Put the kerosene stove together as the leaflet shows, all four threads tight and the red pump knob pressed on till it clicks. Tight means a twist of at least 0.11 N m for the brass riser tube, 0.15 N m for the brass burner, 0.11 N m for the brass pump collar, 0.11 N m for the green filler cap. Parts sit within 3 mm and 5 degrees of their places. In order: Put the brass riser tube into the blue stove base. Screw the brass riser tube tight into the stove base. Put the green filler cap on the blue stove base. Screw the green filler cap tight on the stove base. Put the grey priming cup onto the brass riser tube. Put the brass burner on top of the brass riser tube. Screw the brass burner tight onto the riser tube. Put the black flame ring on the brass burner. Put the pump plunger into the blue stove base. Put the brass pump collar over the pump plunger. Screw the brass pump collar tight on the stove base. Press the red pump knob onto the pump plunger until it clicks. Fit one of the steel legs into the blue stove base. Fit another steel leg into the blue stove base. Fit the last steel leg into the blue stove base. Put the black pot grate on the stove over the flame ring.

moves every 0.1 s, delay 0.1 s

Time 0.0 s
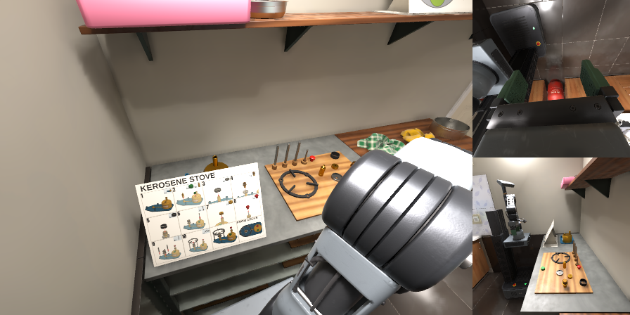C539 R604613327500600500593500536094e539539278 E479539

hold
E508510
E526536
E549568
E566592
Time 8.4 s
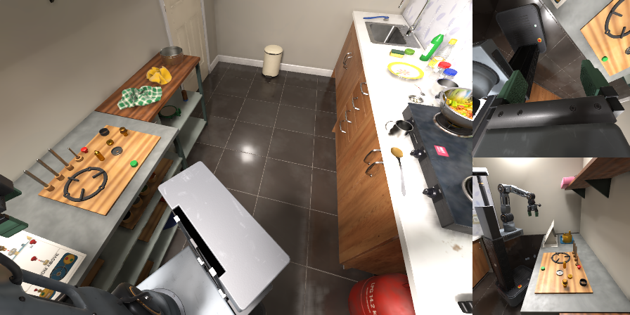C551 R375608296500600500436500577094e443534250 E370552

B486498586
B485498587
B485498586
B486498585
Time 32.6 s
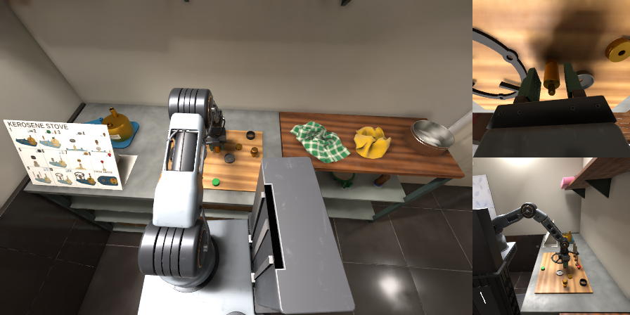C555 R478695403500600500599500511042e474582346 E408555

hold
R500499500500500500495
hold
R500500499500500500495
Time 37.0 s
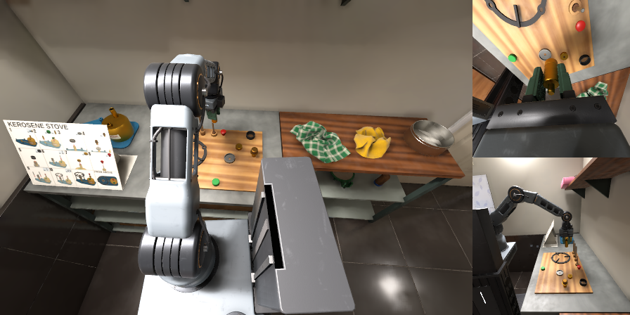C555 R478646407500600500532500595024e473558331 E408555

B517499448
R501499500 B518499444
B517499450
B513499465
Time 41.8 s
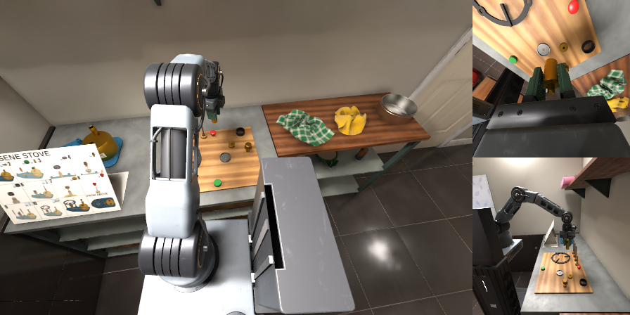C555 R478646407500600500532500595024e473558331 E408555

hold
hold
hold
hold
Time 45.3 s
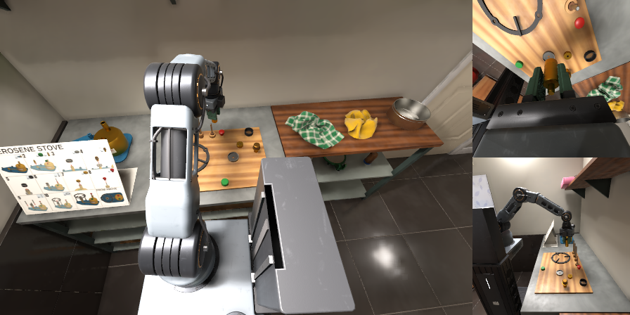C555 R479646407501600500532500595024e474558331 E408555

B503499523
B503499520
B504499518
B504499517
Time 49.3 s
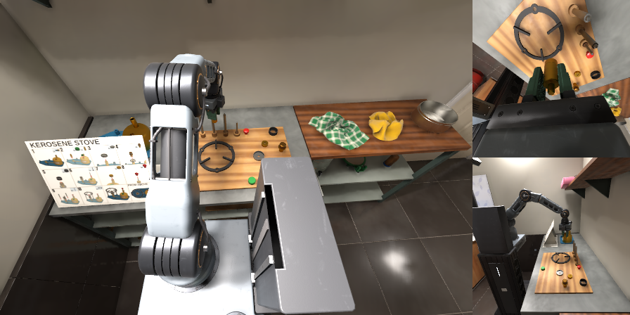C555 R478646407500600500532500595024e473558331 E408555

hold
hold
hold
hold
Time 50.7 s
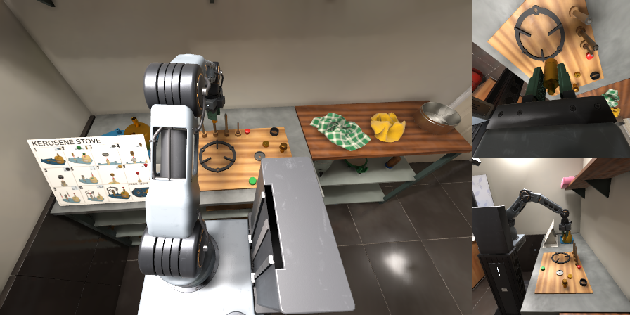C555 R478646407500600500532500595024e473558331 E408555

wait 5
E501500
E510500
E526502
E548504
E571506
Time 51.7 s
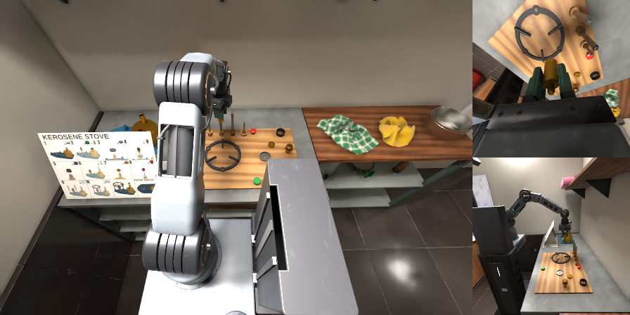C555 R495646408500600500541500591024e483558333 E413555

E594508
E615510
E634511
E651513
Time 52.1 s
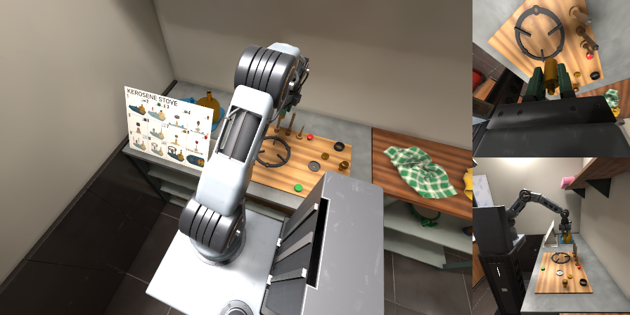C557 R574645393500600500577500563024e530557332 E440558

E665514
E674515
E680515
E682515
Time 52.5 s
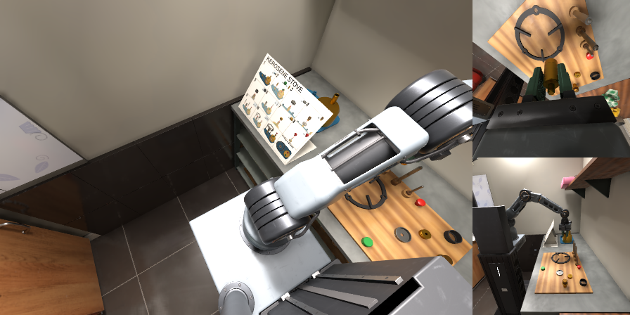C561 R663644303500600500600500494024e589556288 E482561

E682515
E677515
E668514
E655513
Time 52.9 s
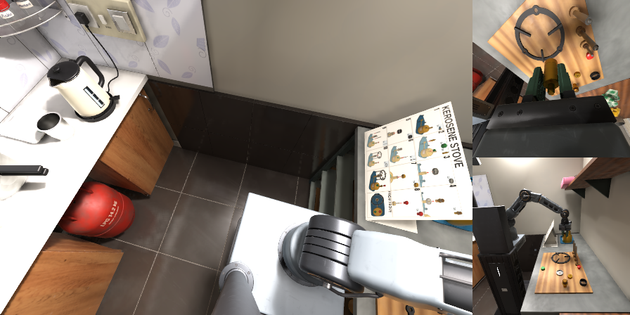C565 R665643170500600500567500426024e601555212 E527565

E639512
E621511
E600509
E577507
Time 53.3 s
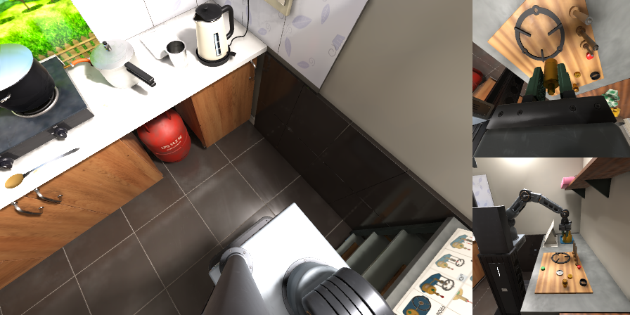C567 R605643094500600500517500401024e573555163 E560568

E552504
hold
hold
hold
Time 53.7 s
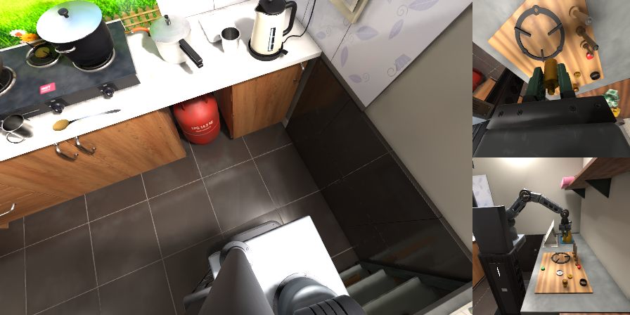C568 R578642078500600500499500400024e559555152 E570569

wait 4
E498500
E488499
E469497
E444494
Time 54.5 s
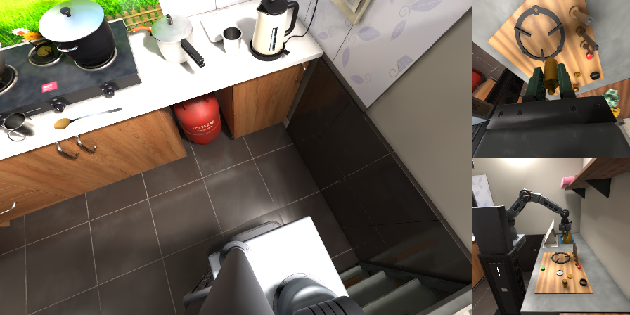C568 R582642080500600500501500400024e561555153 E568569

E419491
E395488
E374485
E356483
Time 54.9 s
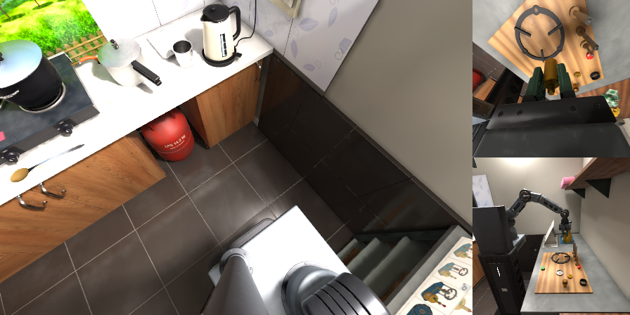C566 R632643118500600500537500407024e586555179 E548566

E341481
E331480
E324480
E322480
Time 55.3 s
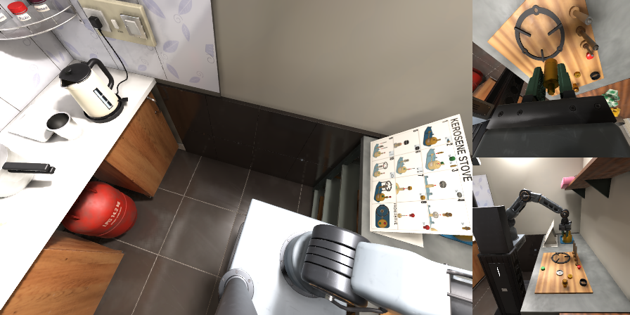C561 R677644227500600500588500452024e603556245 E508561

E324480
E330480
E342482
E357483
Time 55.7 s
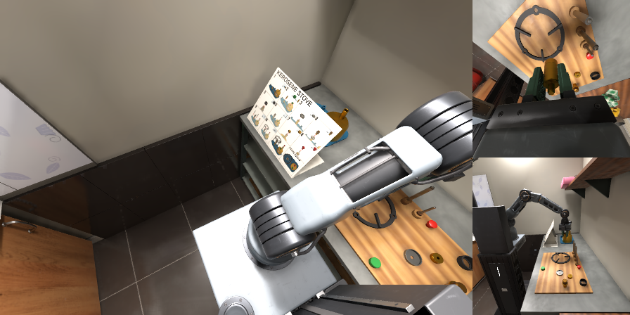C556 R633646349500600500597500526024e568558311 E464556

E375486
E396488
E420491
E447494
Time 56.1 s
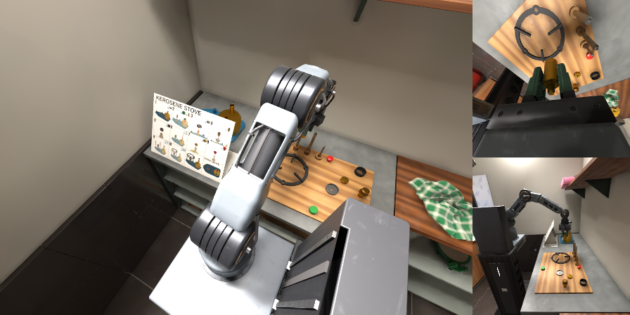C552 R554647399500600500569500572024e518559333 E433553

hold
hold
hold
hold
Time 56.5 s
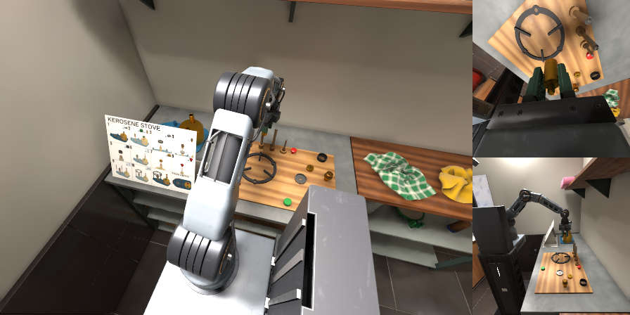C552 R531647405500600500559500581024e504559334 E425552

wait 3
B501500502
B505500509
B508500517
B508500523
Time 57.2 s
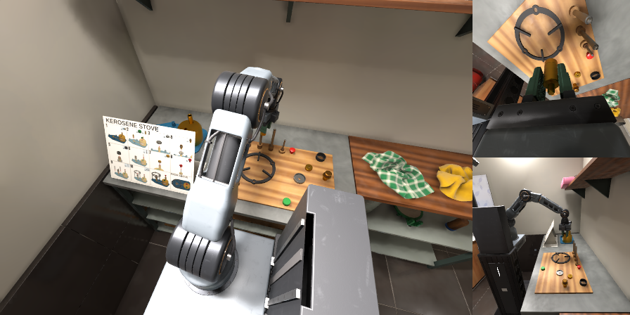C552 R531647405500600500559500581024e504559334 E425552

B509500523
B516500520
B526500519
B537501524
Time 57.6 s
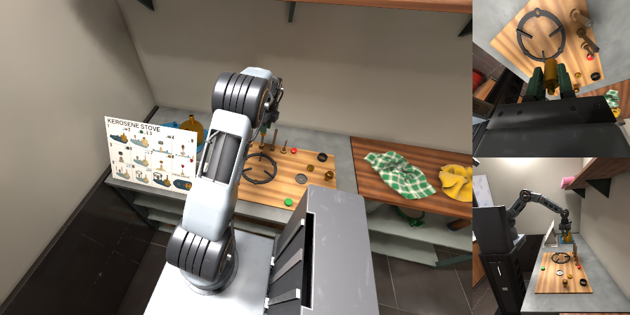C552 R531647405500600500559500581024e502559334 E425552

B547502530
B558503535
B569505541
R498500501 B578507548
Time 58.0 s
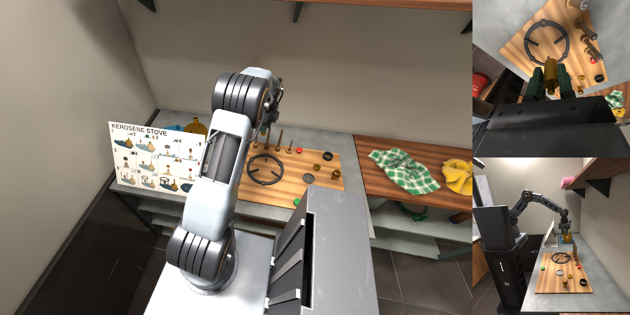C552 R531647405500600500559500581024e501559335 E425552

B587509554
B592510558
R499499500 B595512560
B594513559
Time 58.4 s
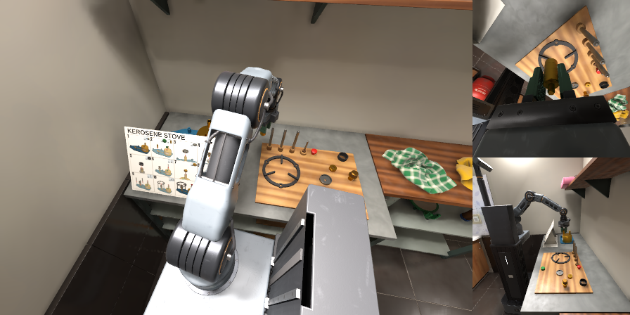C552 R531647405500600500559500581024e500559335 E425552

B589512554
B582512546
B571510539
B558509530
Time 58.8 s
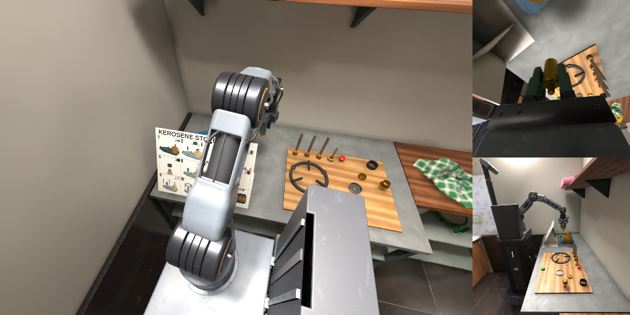C552 R531647405501600500559500581024e501559334 E425552

B543507522
B528506514
R503500500
hold
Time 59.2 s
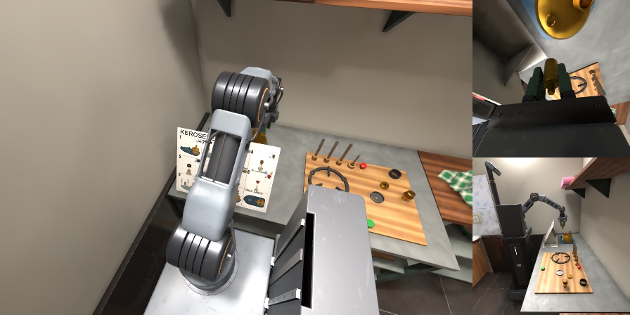C552 R531647405501600500559500581024e504559334 E425552

hold
hold
hold
hold
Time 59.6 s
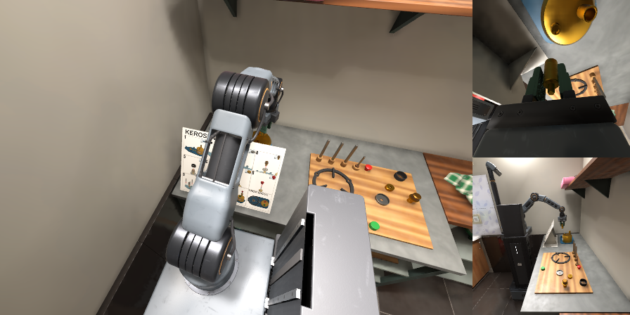C552 R531647405501600500559500581024e504559334 E425552

hold
hold
hold
R491502505500496500500 B500500500
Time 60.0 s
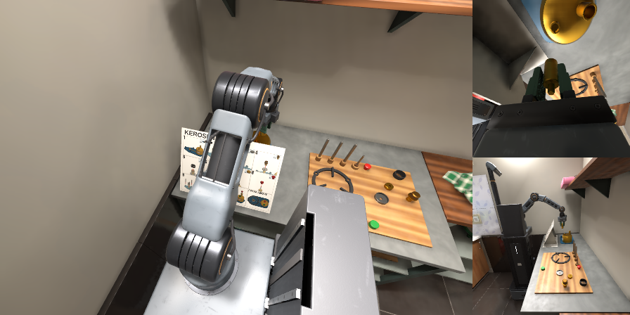C552 R531647405500600500559500581024e504559334 E425552

R482504511500492500500
R477507514500488500500
R476508513500484500500
R474508513500483500500
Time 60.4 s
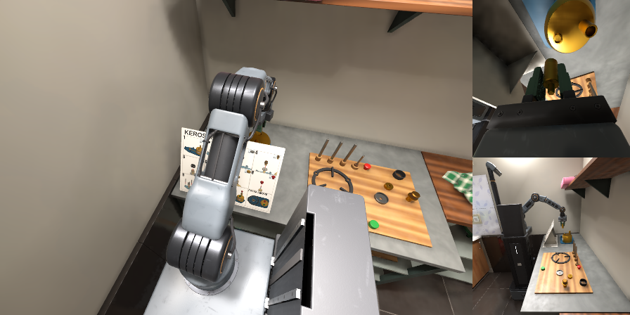C552 R523650409500600500547500588024e500562337 E425552

R471509515500483500500
R472509515500483500500
R473508515500483501500
R473509515500484501500
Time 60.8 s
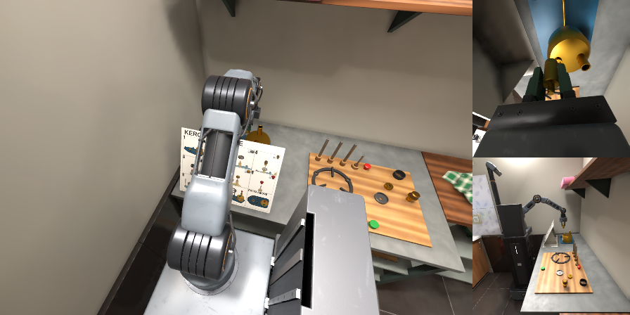C552 R511653416501600500522500598024e495566342 E425552

R474512515500484500500
R477515516500483500500
R479517516500483500500
R479518516500483500500
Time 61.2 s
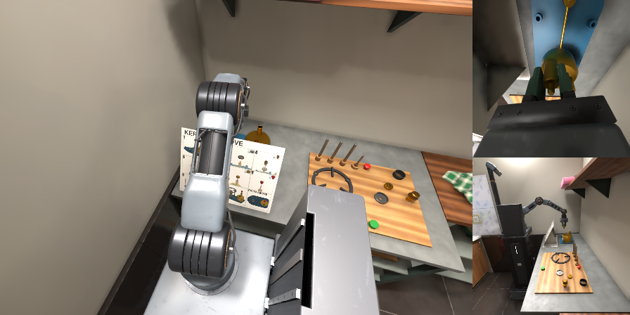C552 R500659422500600499496501600024e491574348 E425552

R480518516501484500500
R483516514501486500500
R486513512500488501500
R488510509500491501500
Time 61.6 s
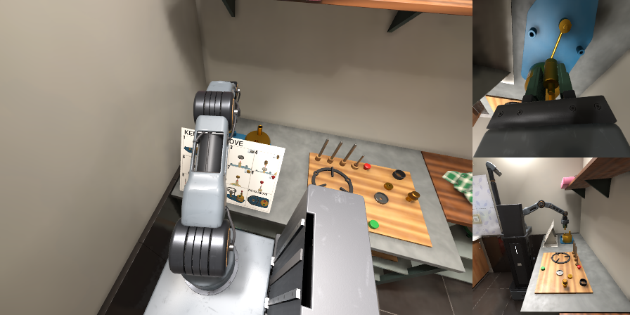C552 R492667429500600500474500596024e487583352 E425552

R491508507501494500500
R495503504
R499501501500499500500
hold
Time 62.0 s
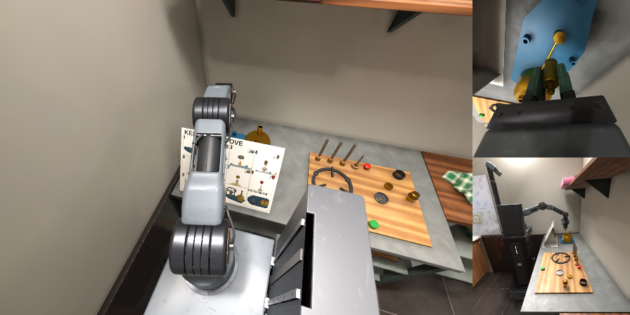C552 R489670431500600500466500594024e486586354 E425552

hold
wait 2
R500499501
hold
R499499501
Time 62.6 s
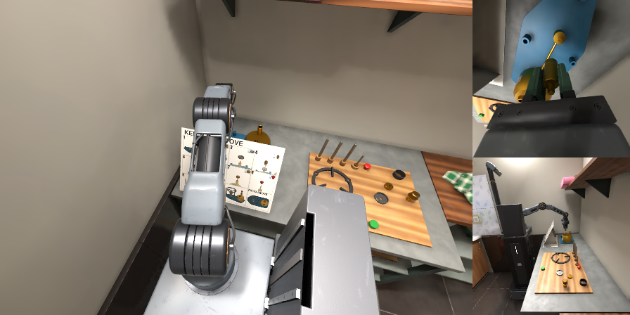C552 R489670431500600500466500594024e486586354 E425552

R499499501
hold
hold
R499501500500496500500
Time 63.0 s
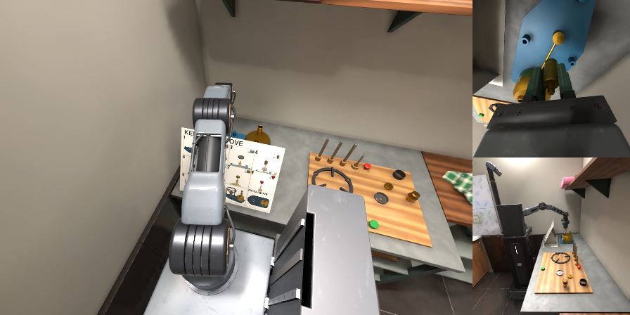C552 R489670432500600500466500594024e486587354 E425552

R498503501500491500500
R498505502500487500500
R497506503500484500500
R497506503500483500500
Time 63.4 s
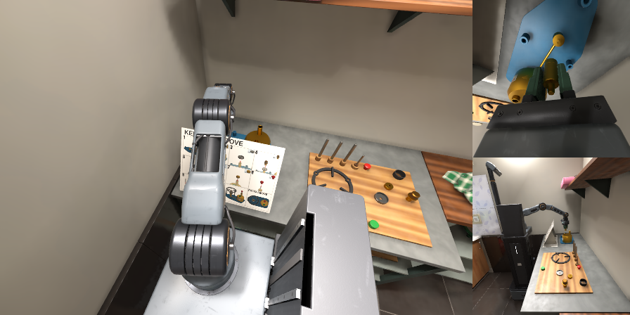C552 R488671432500600500452500588024e486589355 E425552

R497505503500483500500
R497504503500483500500
R497504503500483500500
R497505503500483500500
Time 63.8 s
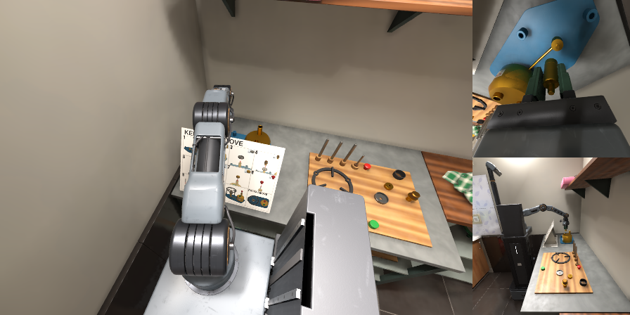C552 R487674433500600500431500572024e485592355 E425552

R498505503500483500500
R498505502500483500500
R497505502500483500500
R496505502500483500500
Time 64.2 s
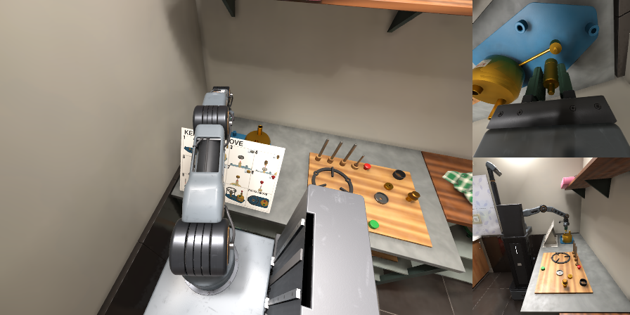C552 R486676435500600500415500552024e484595356 E425552

R497506503500483500500
R498505503500486500500
R498504501500488500500
R498503501501491500500
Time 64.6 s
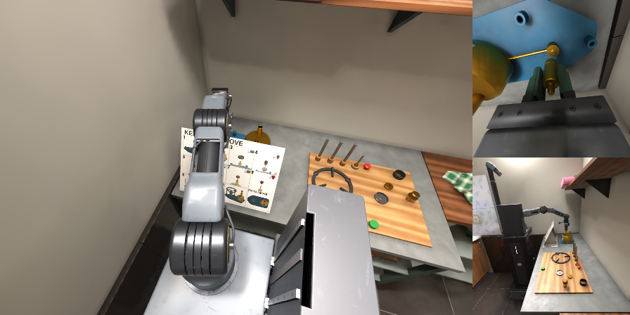C552 R484679435500600500405500531024e484598357 E425552

R499502501500494500500
R500500501500497500500
hold
hold
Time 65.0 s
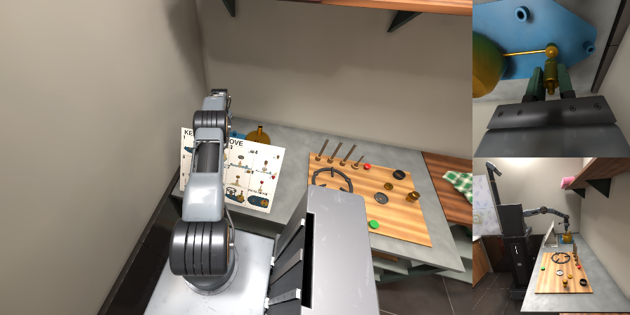C552 R484679436500600500403500523024e484599357 E425552

R500500500
hold
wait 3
R500502500
R500505500
